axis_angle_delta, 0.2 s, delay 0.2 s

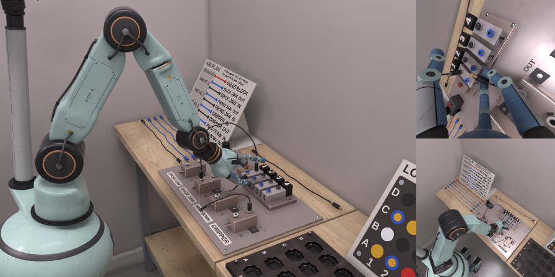R 462 -179 63, 66 -14 -74, -72 16 -68, 56, tips 0 -86 146, 5 -1 150, -16 5 151. Camera -279 -1015 755, 53 73 -44, 81 -59 -2

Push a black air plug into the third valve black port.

position: -0.8 -0.6 1.6; rotation: -0.26 -0.85 0.45 4.1; index: 0.0 0.0 0.0; middle: 0.0 0.0 0.0
